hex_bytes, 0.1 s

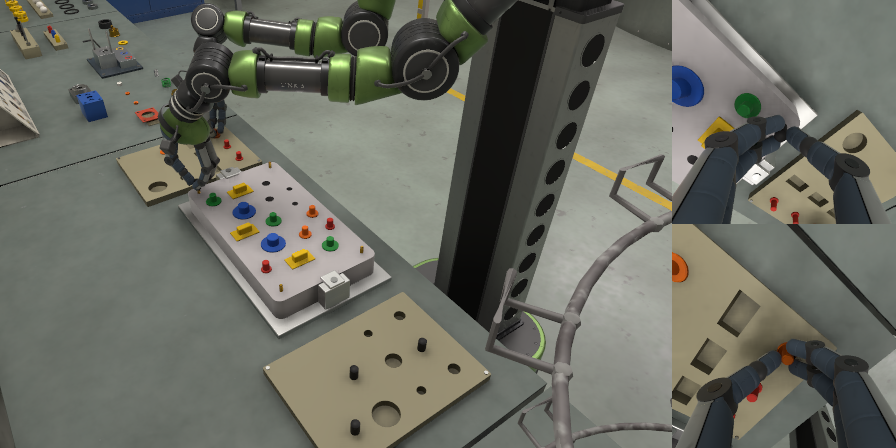R -290 647 1143, 0 100 0, 18 0 98, 5, tips 0 -11 145, 12 11 147, -12 11 147. L -270 595 861, 0 100 0, -96 0 26, 2, tips 0 10 145, 12 -8 147, -12 -10 146. Base. Camera 668, 0 64 77, 100 0 0

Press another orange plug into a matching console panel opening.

800800800800800800FFF80080F8008007F18008007EF8017F77FA805800800800FFB800800800800800800800800800800800800
